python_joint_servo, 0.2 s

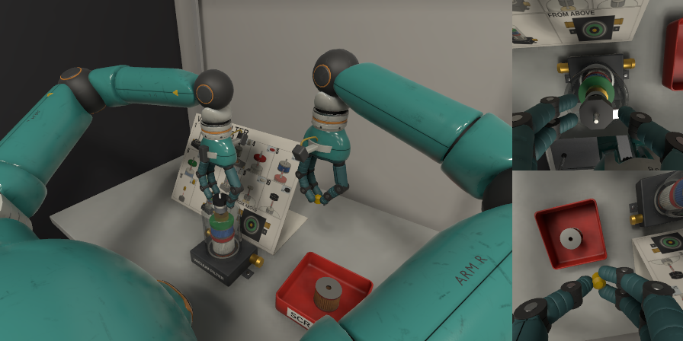R joints 120 63 -67 99 110 -104 -6, 467 -142 241, 0 0 -100, 28 96 0, 5, tips 0 -13 145, 12 9 146, -12 8 147. L joints 126 55 -76 108 -67 92 -23, 413 62 201, -1 0 -100, -25 -97 0, 43, tips 0 31 145, 12 -30 147, -12 -29 147. Torso joints 428. Base. Camera 0 -261 563, 76 43 -50, 49 -87 0
right.servo_j([2.094, 1.093, -1.169, 1.732, 1.926, -1.806, -0.113])
right.gripper.move(0.005)
right.move_thumb(0.000, -0.013, 0.145)
right.move_index(0.012, 0.009, 0.146)
right.move_middle(-0.012, 0.008, 0.147)
left.servo_j([2.191, 0.961, -1.321, 1.890, -1.162, 1.610, -0.394])
left.gripper.move(0.043)
left.move_thumb(0.000, 0.031, 0.145)
left.move_index(0.012, -0.030, 0.147)
left.move_middle(-0.012, -0.029, 0.147)
torso.move(0.428)
base.move(0.000, 0.000, 0.000)

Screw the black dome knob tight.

right.servo_j([2.092, 1.093, -1.169, 1.732, 1.925, -1.805, -0.114])
right.gripper.move(0.000)
right.move_thumb(0.000, -0.008, 0.143)
right.move_index(0.012, 0.006, 0.145)
right.move_middle(-0.012, 0.004, 0.145)
left.servo_j([2.229, 0.964, -1.372, 1.887, -1.144, 1.580, 0.076])
left.move_thumb(0.000, 0.031, 0.146)
left.move_middle(-0.012, -0.029, 0.146)
